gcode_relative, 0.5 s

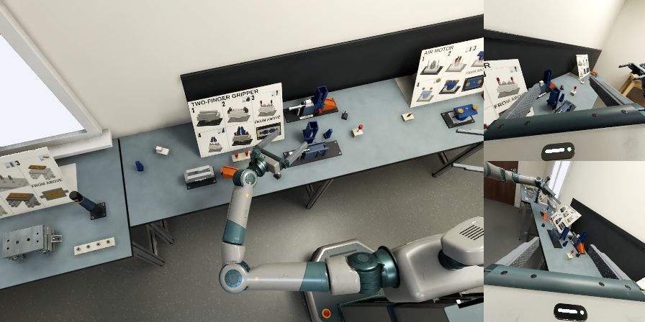R 432 -294 305, 46 86 -23, 87 -40 28, 128. L 607 339 311, 54 -83 -16, -73 -55 40, 128. Base. Camera 67 657 1486, 38 -9 -92, -22 -98 0

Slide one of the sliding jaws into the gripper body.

T1 G91 G1 X0.3 Y-0.3 Z-0.2
T2 G91 G1 X0.3 Y-0.3 Z0.0
M100 (base) 5.1 -64.0 1.8
